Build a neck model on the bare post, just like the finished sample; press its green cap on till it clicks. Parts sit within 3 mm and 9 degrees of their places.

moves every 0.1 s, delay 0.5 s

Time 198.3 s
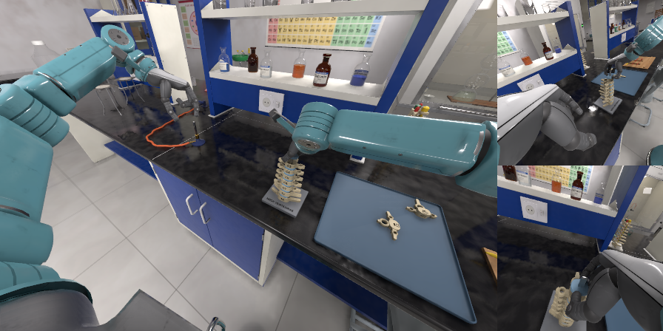C540 R534580355470590532577503564015t517525606i517566608m506544566e584530275 L453550373525588460414500448029t515483625i515423626m506457574e403530317 E523540

Rt500501499
hold
hold
R500500500i500498499
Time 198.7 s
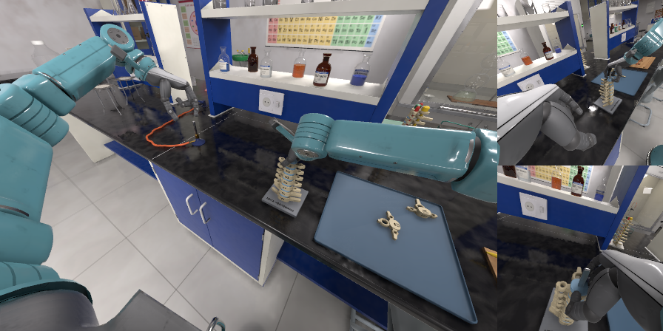C540 R534582355470590532577503564015t517525607i517566608m506544566e583530275 L453550373525588460414500448029t515483625i515423626m506457574e403530317 E523540

Rt500501500i500499500
R500499500t500499500i500501500
R501498500t500498500i500502500
R503492498t500497500i500502500
R506485494t499497500i499503500
R516480485t498493500i499508500m500499503
R528481478500501500500i499509499m500499505
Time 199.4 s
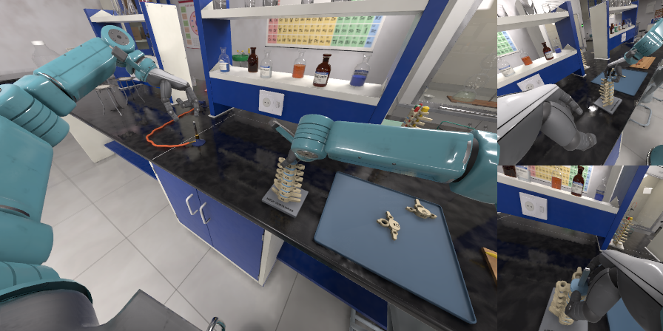C540 R534583355470590532577503564015t518525607i517566608m506544566e583531275 L453550373525588460414500448029t515483625i515423626m506457574e403530317 E523540

R543495480501503500500t499496500i499506500m500500505e536493478
R555512486501506500500m500500504
R562521489501508501500m500500503
R564523490502509501500e536515472
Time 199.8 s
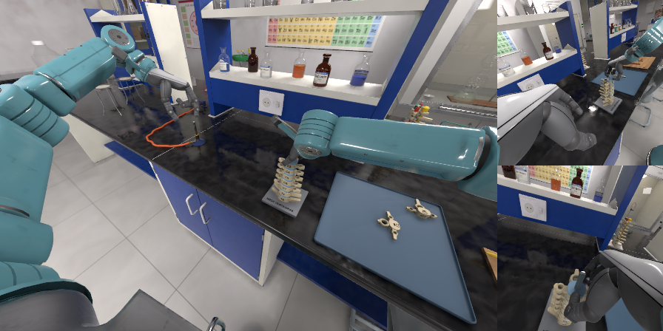C540 R536578353470590533577503564020t517522607i517569608m506544567e588528272 L453550373525588460414500448029t515483625i515423626m506457574e403530317 E523540

R565524489502509500500e533514470
R566524488502508500500e531514467
R565524489502508500500e526514469
R565524490502509500500e522514470
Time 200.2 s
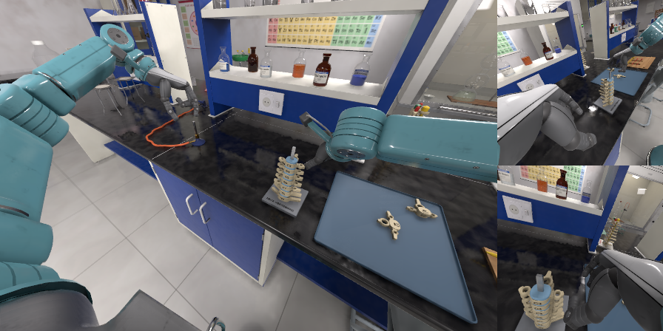C540 R556577345472589536581502559029t516517607i516577608m506544572e604528261 L453550373525588460414500448029t515483625i515423626m506457574e403530316 E523540

R565524489502509501500e519514471
R565522489502508501500e516514473
R564523489502508500500e513513475
R564522490502509500500e509511480
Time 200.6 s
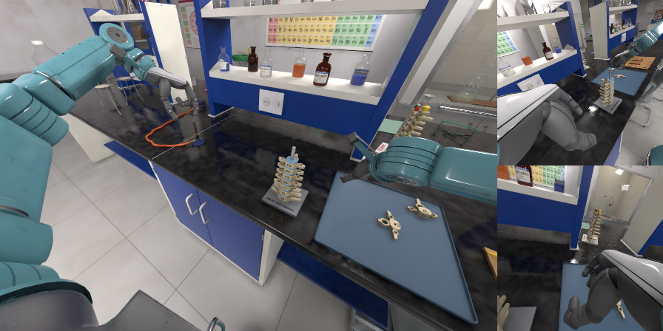C540 R584588340476588542588501548029t516517607i516577608m506543574e617535248 L453550373525588460414500448029t515483625i515423626m506457574e403530316 E523540

R564523490502509500500e507511483
R563524490502509500500e504512489
R562523490503508500500e503512491
R559521490503508500500e501512495
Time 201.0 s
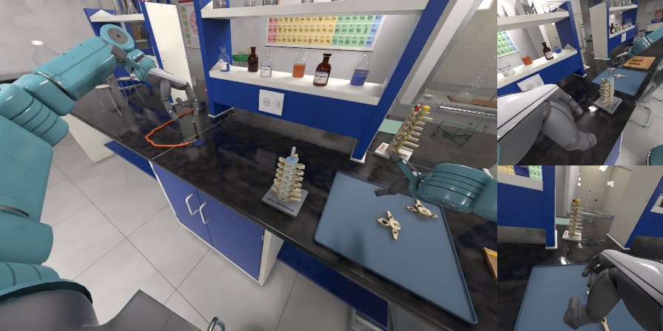C540 R612598336481586547593501537029t516517607i516577608m506543574e624540236 L453550373525588460414500448029t515483625i515423626m506457574e403530317 E523540

R546522491502506500500e499512499
R529521494501504500500
R513517498
R504511501
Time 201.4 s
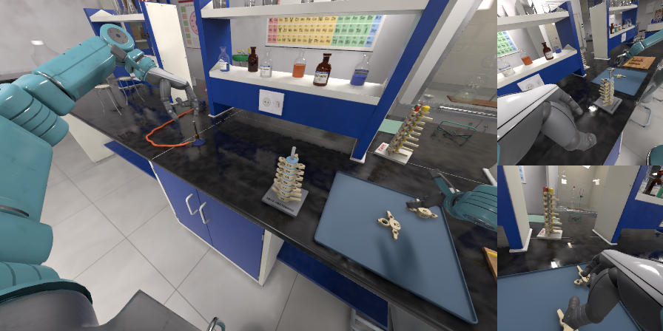C540 R639608332487585551597500525029t516517607i516577608m506543574e626545231 L453550373525588460414500448029t515483625i515423626m506457574e403530316 E523540

R500505501
hold
R500500500
R500500501500501500500
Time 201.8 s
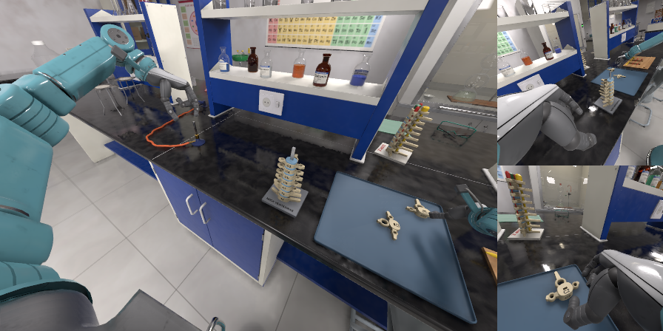C540 R657617328490583554598500518029t516517607i516577608m506544574e625550232 L453550373525588460414500448029t515483625i515423626m506457574e403530317 E523540

hold
R500500500
hold
hold
